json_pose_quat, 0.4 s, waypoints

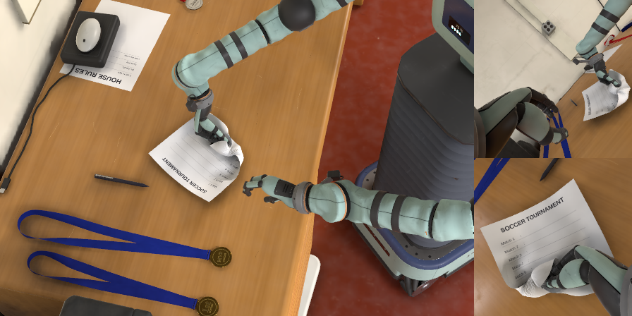R 601 -241 778, -34 81 -49, 47 -30 -83, 0, tips 6 36 105, 15 38 104, 5 38 52. L 634 -12 913, 31 -39 -86, -54 68 -50, 30, tips 12 -18 104, 18 -61 105, 3 -61 105. Camera 953 576 2253, -21 -45 -87, -85 52 -6
{"right": {"position": [0.601, -0.241, 0.778], "rotation": [0.507, -0.807, -0.304, 0.017], "gripper": 0.000, "thumb": [0.006, 0.036, 0.105], "index": [0.015, 0.038, 0.104], "middle": [0.005, 0.038, 0.052]}, "left": {"position": [0.634, -0.012, 0.913], "rotation": [0.086, -0.319, 0.911, -0.246], "gripper": 0.030, "thumb": [0.012, -0.018, 0.104], "index": [0.018, -0.061, 0.105], "middle": [0.003, -0.061, 0.105]}}

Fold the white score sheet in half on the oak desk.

{"right": {"position": [0.588, -0.240, 0.814], "rotation": [0.424, -0.833, -0.353, -0.036], "thumb": [0.014, 0.049, 0.100], "index": [0.017, 0.029, 0.100], "middle": [0.005, 0.038, 0.053]}, "left": {"position": [0.634, -0.013, 0.913], "gripper": 0.029, "thumb": [0.012, -0.018, 0.105]}}
